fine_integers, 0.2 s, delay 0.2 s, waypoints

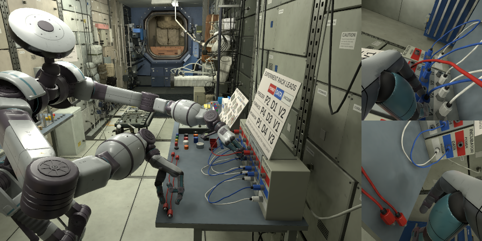R 662 -250 69, 2 -65 -76, 100 4 -1, 19, tips 21 31 153, 23 85 155, 9 55 93. L 979 30 113, 65 -30 -70, -1 91 -41, 4, tips 21 -39 153, 24 -73 155, 9 -54 90. Base. Camera 746 -1047 653, -5 95 -32, 100 5 -1
66208,-25045,6862,17747,18445,-6599,1850,2122,3114,15300,2305,8539,15502,852,5470,9304,97897,2989,11325,-2010,23971,-5044,353,2135,-3946,15283,2395,-7300,15474,895,-5378,8952,0,0,0

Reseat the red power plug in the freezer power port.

66237,-25029,6873,17746,18444,-6600,1891,2137,3106,15303,2299,8519,15501,848,5390,9223,97624,3037,11253,-2012,23977,-5038,0,2443,-6292,14439,2881,-4797,14492,896,-5368,8345,6,59,2
